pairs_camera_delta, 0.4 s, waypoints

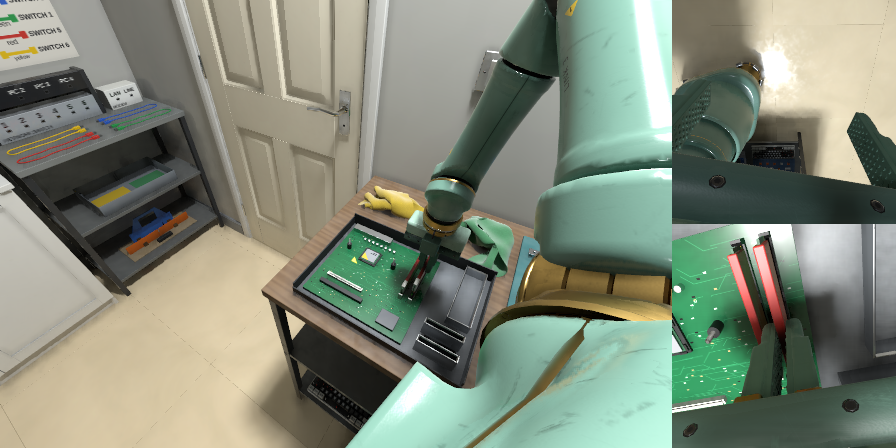R 198 90 625, 0 73 68, 84 37 -40, 6. L -488 475 1, -1 73 68, -69 -50 53, 110. Base. Head -43 43. Camera 567, 0 -73 -68

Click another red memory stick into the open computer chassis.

R: position x=-2 y=+4 z=+1 rotation rx=-0.1 ry=+0.2 rz=+0.2 grip=-6 | L: position x=+0 y=+0 z=+0 rotation rx=-0.1 ry=-0.1 rz=+0.1 | base forward=+0 left=+0 turn_left=+0.0
